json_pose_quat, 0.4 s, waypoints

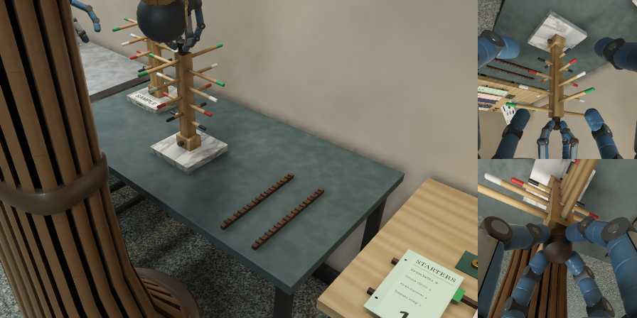R 479 17 1171, 0 0 -100, -51 -86 0, 32, tips 0 -25 178, 26 0 178, 0 27 178, -26 0 178. L 333 324 1166, 24 -49 -84, 37 84 -39, 120, tips 0 70 179, 70 0 179, 0 -70 179, -69 0 179. Camera -573 -857 1657, 70 44 -56, 53 -84 1
{"right": {"position": [0.479, 0.017, 1.171], "rotation": [0.000, -0.965, 0.262, 0.001], "gripper": 0.032, "thumb": [0.000, -0.025, 0.178], "index": [0.026, 0.000, 0.178], "middle": [0.000, 0.027, 0.178], "ring": [-0.026, 0.000, 0.178]}, "left": {"position": [0.333, 0.324, 1.166], "rotation": [0.165, 0.157, 0.946, -0.232], "gripper": 0.120, "thumb": [0.000, 0.070, 0.179], "index": [0.070, 0.000, 0.179], "middle": [0.000, -0.070, 0.179], "ring": [-0.069, 0.000, 0.179]}}

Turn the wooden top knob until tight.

{"right": {"position": [0.479, 0.017, 1.170], "gripper": 0.043, "thumb": [0.000, -0.032, 0.178], "index": [0.033, 0.000, 0.178], "middle": [0.000, 0.033, 0.179], "ring": [-0.033, 0.000, 0.179]}, "left": {"rotation": [0.165, 0.157, 0.946, -0.231], "index": [0.069, 0.000, 0.179], "ring": [-0.070, 0.000, 0.179]}}
